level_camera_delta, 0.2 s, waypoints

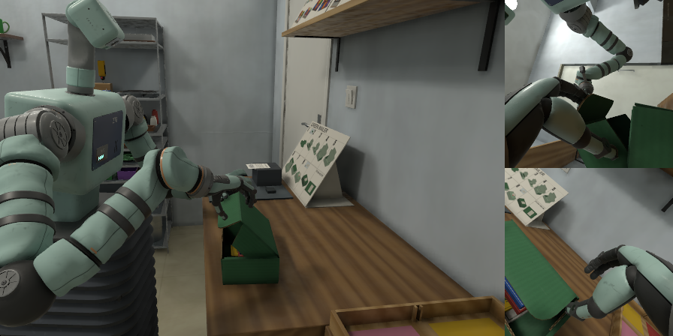R -30 292 715, 27 91 32, 84 -39 38, 49, tips 13 9 105, 18 71 105, 4 71 105. L -51 360 907, 30 35 -89, 56 69 46, 74, tips 13 4 105, 18 -83 106, 3 -83 105. Camera 1276, 0 27 96, 100 -2 0

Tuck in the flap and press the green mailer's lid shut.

R498496516502507511501t500500500i500500500m500500500 L500501500500500500498t500500500i500503501m500500500
